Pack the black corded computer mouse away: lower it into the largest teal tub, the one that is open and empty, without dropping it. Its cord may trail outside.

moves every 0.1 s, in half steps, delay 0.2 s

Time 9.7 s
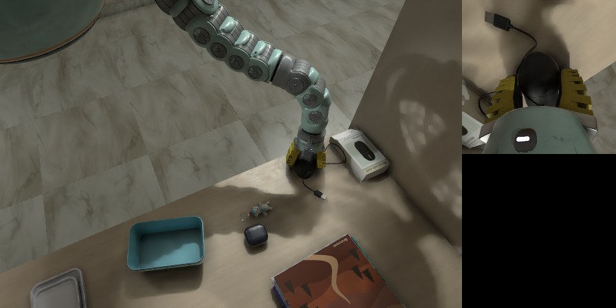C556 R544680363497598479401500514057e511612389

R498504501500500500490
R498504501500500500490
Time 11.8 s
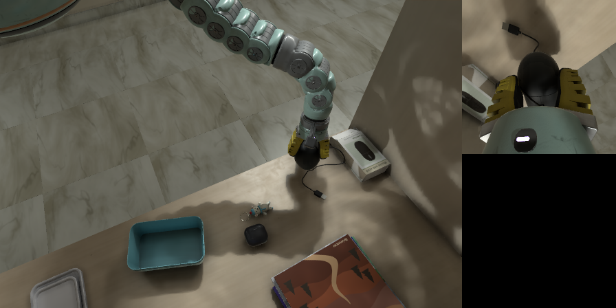C556 R544668363497598479401500514056e511599389

R499466498
R501442497501504497500
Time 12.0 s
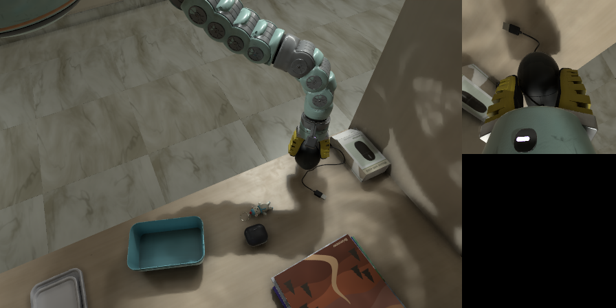C556 R544667363497598479401500514056e511599389

R502422499501506497500
R502406499499508498500
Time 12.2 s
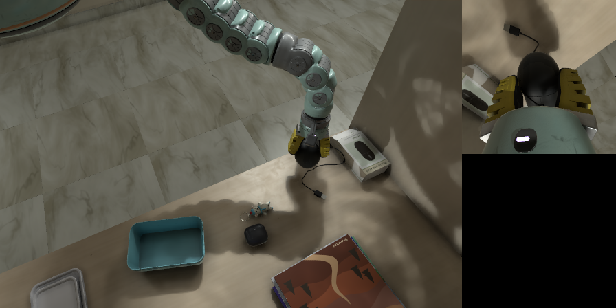C556 R544663363497598479401500515056e509600390

R500398500500508500500
R502412496500506500500
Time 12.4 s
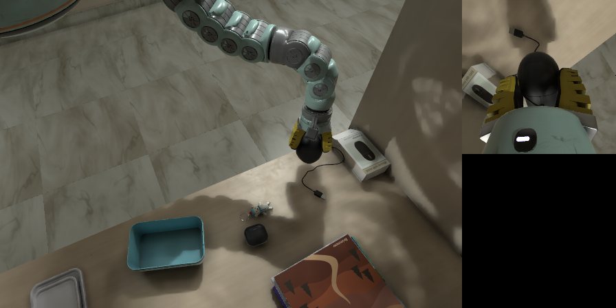C556 R544655363498598479402502517056e508598391

R502440496500504500500
R502464499
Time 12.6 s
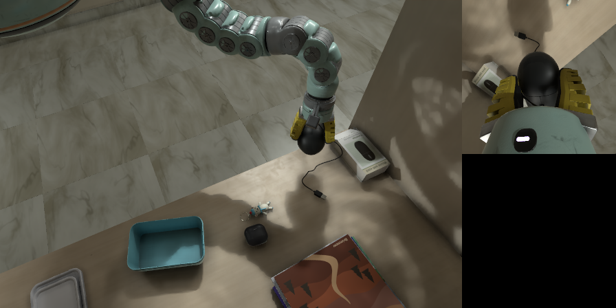C556 R544644363499598479402503520056e508595391

R502468499500502500500
R502468499500502500500
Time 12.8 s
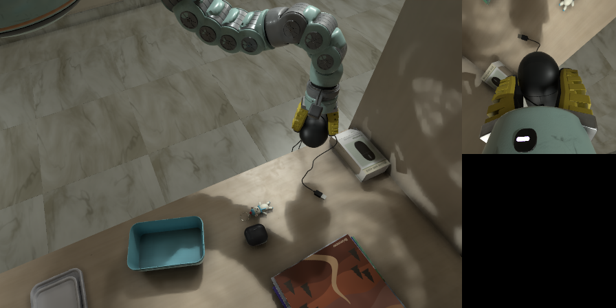C556 R544640363498598479402503521056e509594391

R501470497500504500500e511484507
R500472500e516482523
